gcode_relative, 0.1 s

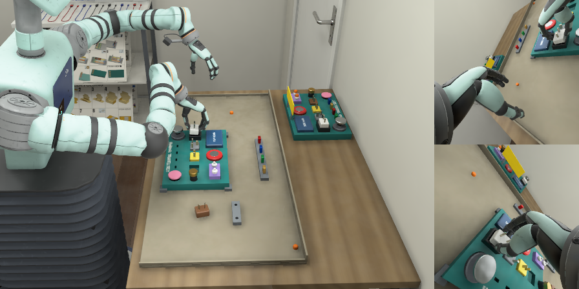R 458 129 870, -6 -7 -100, 100 -1 -6, 23, tips 13 21 104, 17 56 106, 3 57 105. L 485 345 946, 0 0 -100, -85 52 0, 65, tips 13 0 104, 18 -78 105, 3 -77 105. Base. Camera 513 -1069 1670, 1 81 -59, 100 -2 -1

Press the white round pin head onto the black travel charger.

T1 G91 G1 X1.0 Y1.0 Z-0.2 A0.0 B-0.2 C0.0 S8.2
T2 G91 G1 X0.0 Y0.0 Z0.0 A0.0 B0.0 C0.0 S64.9
